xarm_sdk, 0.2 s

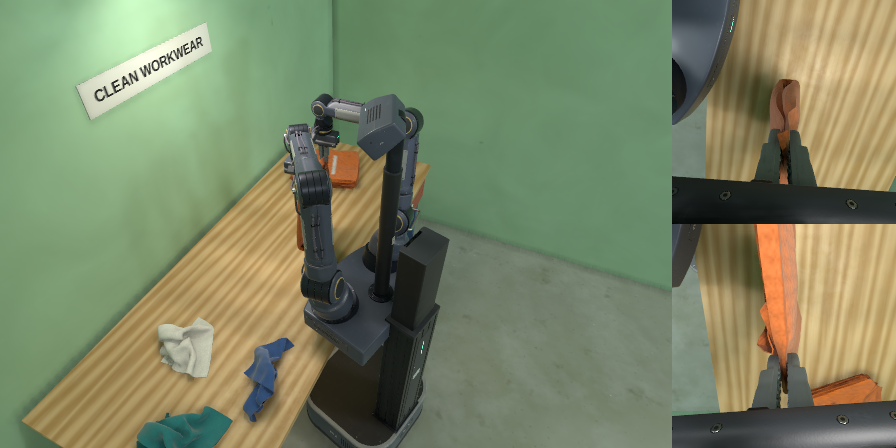R 421 -215 1221, 0 1 -100, 94 34 0, 6. L 351 -22 1221, 0 0 -100, 94 34 0, 6. Base. Camera -541 830 2184, 48 -56 -68, -76 -65 -1
right.set_servo_cartesian([421.0, -215.0, 1221.3, 179.8, -0.3, 110.0])
right.set_gripper_position(48)
left.set_servo_cartesian([350.5, -22.0, 1220.9, 180.0, 0.1, 110.0])
left.set_gripper_position(48)
base.move(0.0, 0.0, 0.0)

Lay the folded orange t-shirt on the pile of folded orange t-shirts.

right.set_servo_cartesian([420.7, -215.0, 1221.6, 179.7, -0.3, 110.1])
right.set_gripper_position(32)
left.set_servo_cartesian([350.0, -21.8, 1221.1, 180.0, 0.0, 110.1])
left.set_gripper_position(34)
base.move(13.1, -53.0, 1.3)
